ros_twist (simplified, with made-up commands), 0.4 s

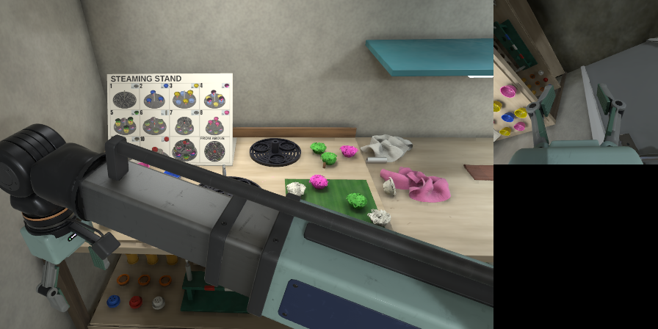R 668 43 1003, 0 0 -100, 0 100 0, 73. Base. Camera 272 268 1456, 35 -76 -55, -91 -40 -3

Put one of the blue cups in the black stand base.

twist: {linear: {x: 0.169, y: -0.218, z: -0.075}, angular: {x: -0.01, y: 0.00, z: -0.13}}
gripper: {position: 0.073}
cmd_vel: {linear: {x: 0.000, y: 0.000}, angular: {z: 0.000}}
